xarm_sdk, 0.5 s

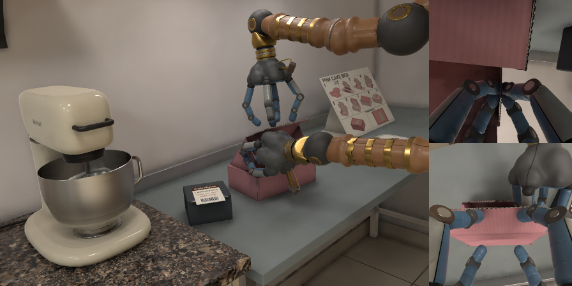R 654 66 1088, -14 3 -99, 83 54 -10, 84, tips 0 -52 178, 52 0 179, 0 52 179, -51 0 179. L 683 158 987, 96 -11 -27, -14 64 -75, 2, tips 0 11 177, 11 0 177, 1 -10 177, -11 1 175. Base. Camera -85 955 1351, 73 -63 -27, -67 -74 -8
right.set_servo_cartesian([653.6, 66.4, 1087.6, -174.0, -5.6, 122.4])
right.set_gripper_position(364)
right.move_thumb(0.0, -51.6, 178.5)
right.move_index(51.7, -0.3, 178.7)
right.move_middle(-0.2, 51.6, 178.9)
right.move_ring(-51.2, -0.4, 179.2)
left.set_servo_cartesian([682.7, 158.0, 987.5, -109.8, 36.7, -108.6])
left.set_gripper_position(9)
left.move_thumb(0.0, 11.4, 177.2)
left.move_index(10.8, 0.4, 176.7)
left.move_middle(1.3, -10.2, 177.0)
left.move_ring(-11.1, 0.6, 175.5)
base.move(0.0, 0.0, 0.0)

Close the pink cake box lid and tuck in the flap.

right.set_servo_cartesian([653.9, 66.2, 1086.9, -174.2, -5.5, 122.3])
right.set_gripper_position(365)
right.move_thumb(0.0, -51.6, 179.5)
right.move_index(51.3, -0.3, 178.6)
right.move_middle(-0.2, 51.7, 178.9)
right.move_ring(-51.3, -0.4, 179.2)
left.set_servo_cartesian([682.8, 158.1, 987.7, -109.7, 36.6, -108.5])
left.set_gripper_position(5)
left.move_thumb(0.0, 12.6, 177.3)
left.move_index(12.0, 0.4, 176.9)
left.move_middle(1.3, -11.3, 177.0)
left.move_ring(-12.2, 0.7, 175.5)
base.move(-0.2, 0.0, 0.0)
